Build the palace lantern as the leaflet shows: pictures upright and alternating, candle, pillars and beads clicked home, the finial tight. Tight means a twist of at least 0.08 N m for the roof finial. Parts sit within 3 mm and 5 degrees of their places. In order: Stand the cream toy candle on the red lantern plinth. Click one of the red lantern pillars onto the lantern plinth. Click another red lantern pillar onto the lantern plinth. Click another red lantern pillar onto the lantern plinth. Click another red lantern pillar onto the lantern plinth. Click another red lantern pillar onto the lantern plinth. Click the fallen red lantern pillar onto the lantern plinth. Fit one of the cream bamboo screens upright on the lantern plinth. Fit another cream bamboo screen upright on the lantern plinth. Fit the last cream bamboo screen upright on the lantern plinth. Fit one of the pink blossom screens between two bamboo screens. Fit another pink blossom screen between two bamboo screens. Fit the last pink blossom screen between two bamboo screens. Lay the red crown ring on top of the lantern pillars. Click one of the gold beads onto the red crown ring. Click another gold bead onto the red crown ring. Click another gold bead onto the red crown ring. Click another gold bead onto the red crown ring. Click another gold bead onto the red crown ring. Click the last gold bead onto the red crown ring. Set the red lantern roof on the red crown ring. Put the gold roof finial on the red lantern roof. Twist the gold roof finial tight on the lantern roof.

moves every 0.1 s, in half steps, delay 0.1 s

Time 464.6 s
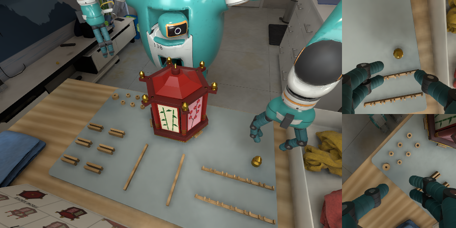C548 R433569400501600497551497414030t500476645i512523646m488523647e370513442 L557600319500600500583500444045t500531646i512470647m488470646e602516373

L500542498
L500528500500496500500
L500516500
L500508500
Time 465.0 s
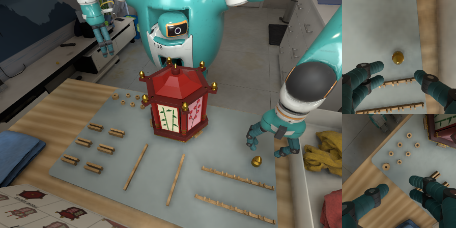C548 R434569400501600497550497414030t500476645i512523646m488523647e370512442 L557609319500600500585500448045t500531646i512470647m488470646e601519371

hold
hold
hold
L502504500t500503500i500497500m500497500
L502510500
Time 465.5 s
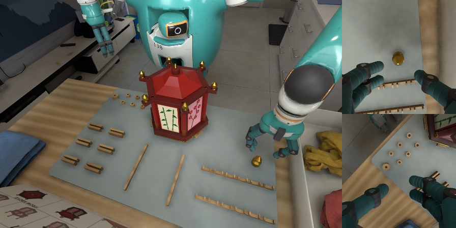C548 R434569400501600497550497414030t500476645i512523646m488523647e370512442 L557610319500600500586500448045t500531646i512470647m488470646e600520370

L500518500t500502500
L498522500
L500524502
L500522502
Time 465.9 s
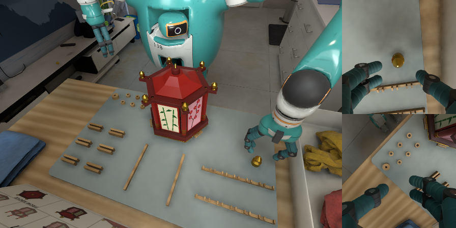C548 R434569400501600497550497414030t500476645i512523646m488523647e370513442 L557614319500600500586500448049t500534646i512467647m488467646e600522369

L500516502
L500510500
hold
hold
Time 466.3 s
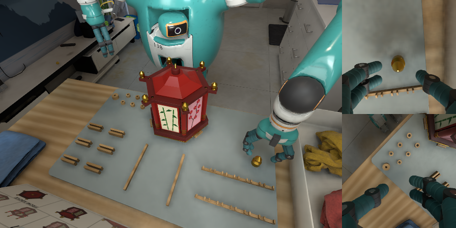C548 R434569400501600497550497414030t500476645i512523646m488523647e370512442 L557617319500600500586500448050t500534646i512467647m488467646e599523369

L500500500
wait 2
L500504500
L500510500
L500512500
L500512500
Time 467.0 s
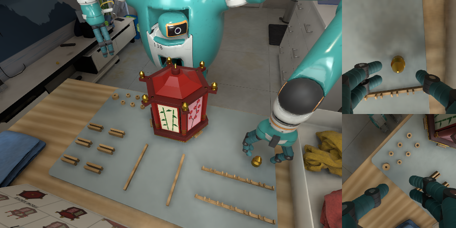C548 R434569400501600497550497414030t500476645i512523646m488523647e370512442 L557619319500600500586500448050t500534646i512467647m488467646e599523369

L500512500
L500512500
L500510500
L500510500
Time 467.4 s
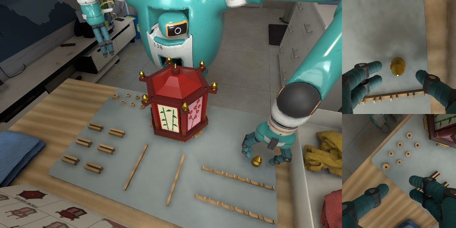C548 R434569400501600497550497414030t500476645i512523646m488523647e370512442 L557621319500600500586500448050t500534646i512467647m488467646e599525368

L500512500
L500512500
L500510500
L500510500
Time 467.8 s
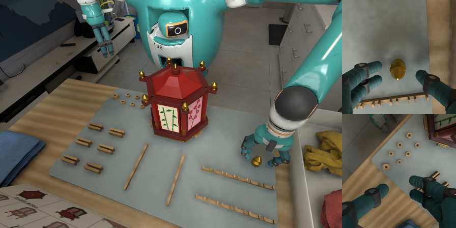C548 R434569400501600497550497414030t500476645i512523646m488523647e370513442 L557624319500600500586500448050t500534646i512467647m488467646e598525367

L500512500
L500512500
L500512500e494500496
L500510500
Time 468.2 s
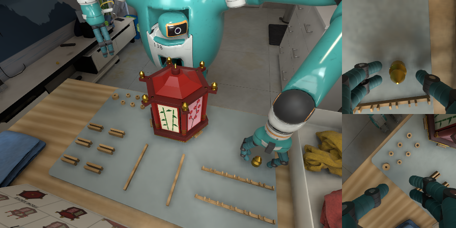C548 R434569400501600497550497414030t500476645i512523646m488523647e370512442 L557626319500600500586500448050t500534646i512467647m488467646e598527367

L498506500
hold
L500502500
hold
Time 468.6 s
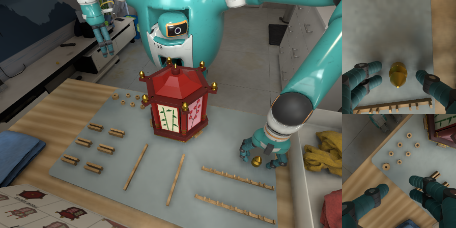C548 R434569400501600497550497414030t500476645i512523646m488523647e370512442 L557628319500600500586500448050t500534646i512467647m488467646e597527366

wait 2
L500502500
L500506498
L500508498
L500506500
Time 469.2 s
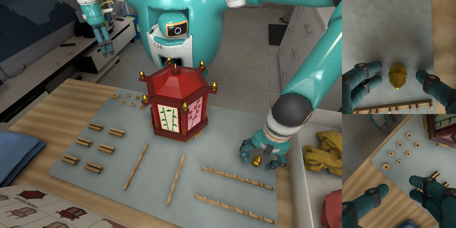C548 R434569400501600497550497414030t500476645i512523646m488523647e370512442 L557629319500600500586500448050t500534646i512467647m488467646e596527366

L500504500
hold
hold
Lt500495500i500505500m500505500
hold
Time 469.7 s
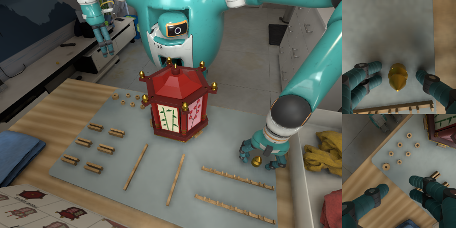C548 R434569400501600497550497414030t500476645i512523646m488523647e370512442 L557629319500600500586500448049t500534646i512467647m488467646e596528366

Lt500495500i500505500
Lt500495500i500506500m500505500
Lt500495500i500506500
Lt500495500i500506500m500504500
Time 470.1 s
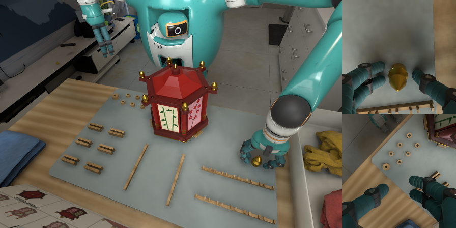C548 R434569400501600497550497414030t500476645i512523646m488523647e370512442 L557629319500600500586500448035t500526646i512474647m488474646e596528366

Lt500495500i500506500m500504500
Lt500495500i500506500m500504500
Lt500495500i500506500m500504500
Lt500495500i500506500m500504500
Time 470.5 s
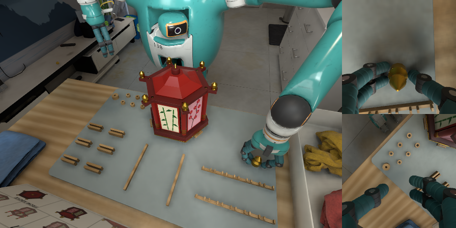C548 R434569400501600497550497414030t500476645i512523646m488523647e370512442 L557629319500600500586500448024t500520646i512480647m488478646e596528366

Lt500495500i500506500m500504501
Lt500500499i500501500m500504501
Lt500501499m500505500
Lm500506499
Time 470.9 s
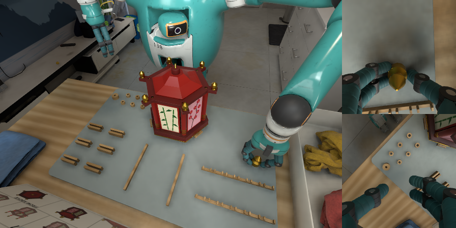C548 R434569400501600497550497414030t500476645i512523646m488523647e370512442 L557629319500600500586500448021t500520646i512481647m488482647e596528366

Lt500492498i500507498m500504498
Lt500483495i500513496m500508497
Lt500482493i500514495m500509496
L500498500t500484494
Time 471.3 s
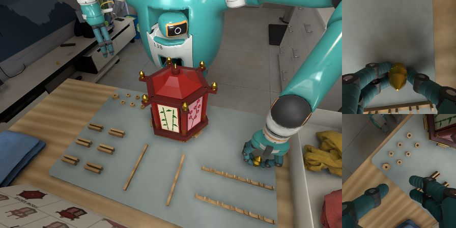C548 R434569400501600497550497414030t500476645i512523646m488523647e370512442 L557629319500600500586500448017t500517645i512481647m488484646e596528366

L500494500t500485494m500510496
L500486498i500514495
L500476498
L500466500
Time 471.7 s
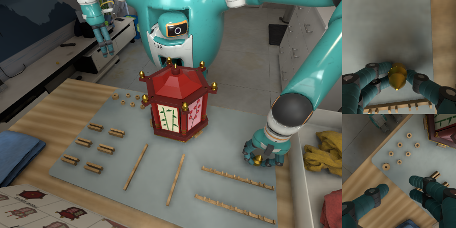C548 R434569400501600497550497414030t500476645i512523646m488523647e370512442 L557627319500600500586500448017t500517645i512482647m488484646e597527366

L498456504
L496444504
L496430506
L494420508
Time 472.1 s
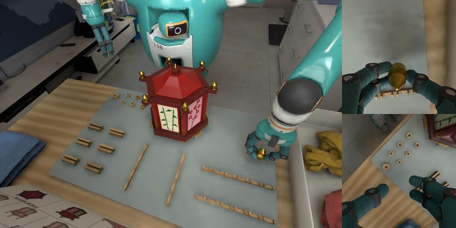C548 R434569400501600497550497414030t500476645i512523646m488523647e370512442 L557614320500600500586500448017t500517645i512482647m488484646e600521370

L492414508
L492414508i500515495
L492414508e508466518
L494414508
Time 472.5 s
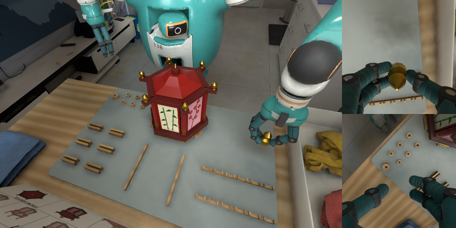C548 R434569400501600497550497414030t500476645i512523646m488523647e370513441 L555596321500600500586500448017t500517645i512482647m488484646e603514374

L490416510m500510496
L482420514t500483493i500516494m500511496
L470428522
L460432530
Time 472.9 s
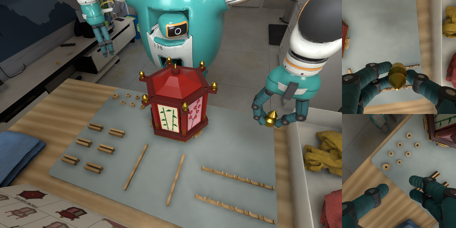C548 R434569400501600497551497414030t500476645i512523646m488523647e369513441 L552580324500600500586500448017t500517645i512482647m488484646e604511377

L452436536
L450438541
L448440541e484472500
L450440541
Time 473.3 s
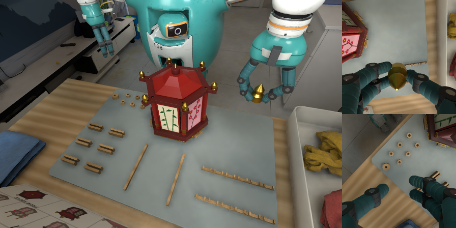C548 R434569400501600497550497414030t500476645i512523646m488523647e369513441 L542567332500600500586500448017t500517645i512482647m488484646e602506377

L450442541
L448450543
L444458545
L443472549
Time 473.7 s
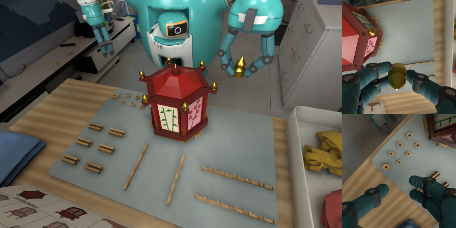C548 R434570400501600497550497414030t500476645i512523646m488523647e370512442 L531555341500600500586500448017t500517645i512482647m488484646e598501377

L437486551e466476490
L433494555
L433498557
L433498557
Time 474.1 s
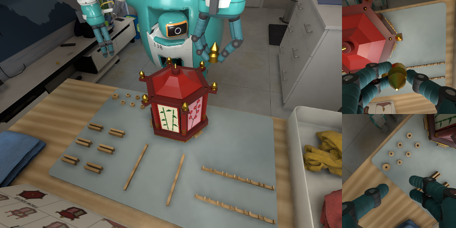C548 R434570400501600497550497414030t500476645i512523646m488523647e370513441 L517552352501600500586499448017t500517645i512482647m488484646e590496374

L433500557
L433502555
L437504553e444476493
L446506545
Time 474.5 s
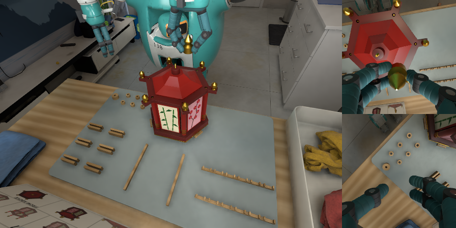C548 R434569400501600497550497414030t500476645i512523646m488523647e370513442 L503552364501600500586499448017t500517645i512482647m488484646e579491371

L462512532
L476522518
L490528508
L498530502
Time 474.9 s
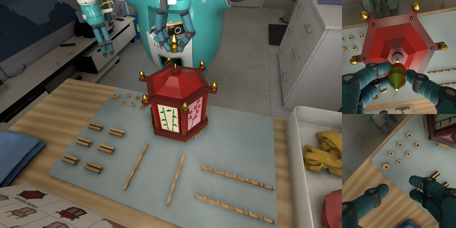C548 R434570400501600497550497414030t500476645i512523646m488523647e370512442 L495556371500600500586500448017t500517645i512482647m488484646e569489369

L500526500
L500522500
L502516500
L500508500
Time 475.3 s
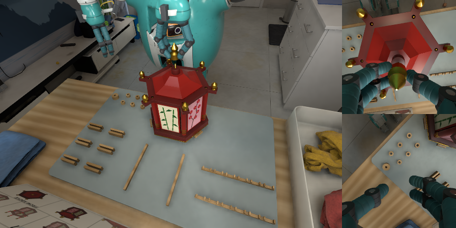C548 R434569400501600497550497414030t500476645i512523646m488523647e370512442 L495561371500600500586500448017t500517645i512482647m488484646e569491368

hold
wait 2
L500502498
L500504498502500500500
L500508498
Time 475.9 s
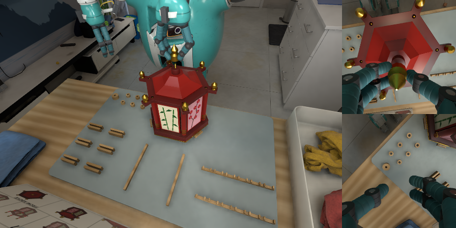C548 R434569400501600497550497414030t500476645i512523646m488523647e370512442 L495562370500600500586500448017t500517645i512482647m488484646e569491368

L500508500504500502500
L500508500
L500508500
L500506500
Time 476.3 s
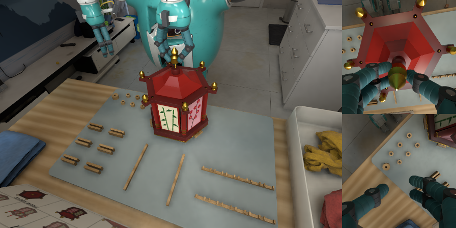C548 R434569400501600497550497414030t500476645i512523646m488523647e370512442 L495564370499600502586502448017t500517645i512482647m488484646e569493367

L500504500
hold
hold
hold
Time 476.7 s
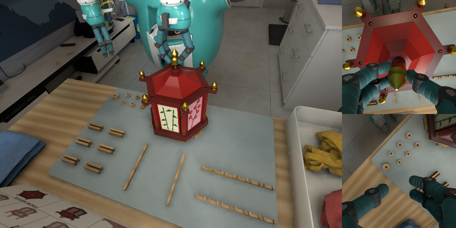C548 R434569400501600497550497414030t500476645i512523646m488523647e370512442 L495564370499600502586502448017t500517645i512482647m488484646e569493367

L500500500
L500502500
hold
L500504500
hold
L500504500
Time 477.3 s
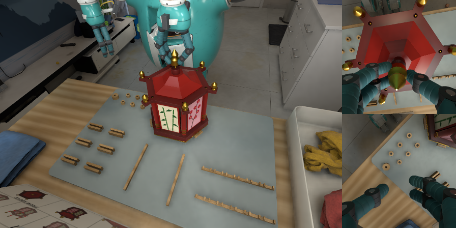C548 R434569400501600497550497414030t500476645i512523646m488523647e370512442 L495565370499600502586502448017t500517645i512482647m488484646e569493367

hold
L502504500
hold
L500504500
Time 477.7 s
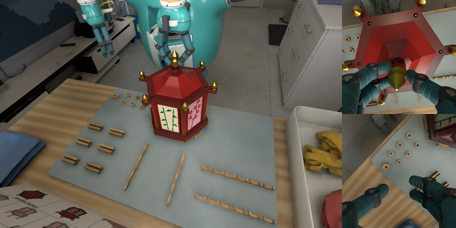C548 R434569400501600497550497414030t500476645i512523646m488523647e370512442 L496566370499600502586502448017t500517645i512482647m488484646e569494366

hold
L500504500
L500504500
L500504500
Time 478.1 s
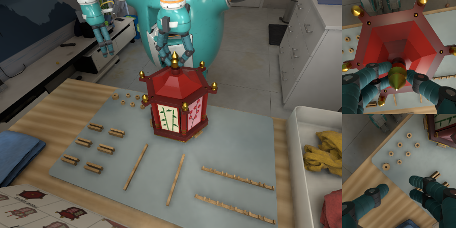C548 R434569400501600497550497414030t500476645i512523646m488523647e370512442 L495567370499600502586502448017t500517645i512482647m488484646e569494366

hold
L500504500
hold
L500504500
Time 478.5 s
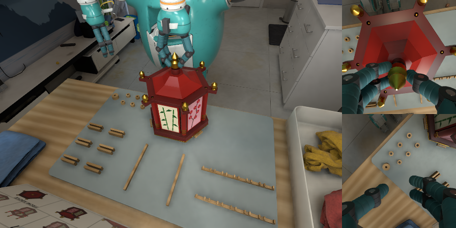C548 R434569400501600497550497414030t500476645i512523646m488523647e370512442 L495567370499600502586502448017t500517645i512482647m488484646e569494366

hold
L500504500t500484493i500517493m500510496
hold
L500504500
hold
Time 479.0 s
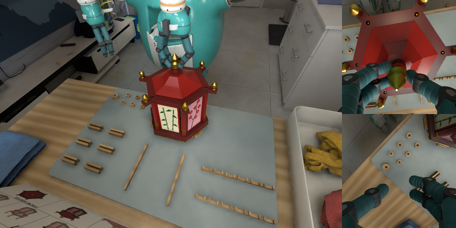C548 R434569400501600497550497414030t500476645i512523646m488523647e370512442 L495568370499600502586502448017t500517645i512482647m488485646e569494366

L500500500t500482492i500518493m500512496
Lt500481492i500519493
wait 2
Li500519492
hold
Lt500482493i500517493m500511496
L500500500500506500500t500485494i500516494m500509497
L500502500500512500500t500486495i500514495m500508497
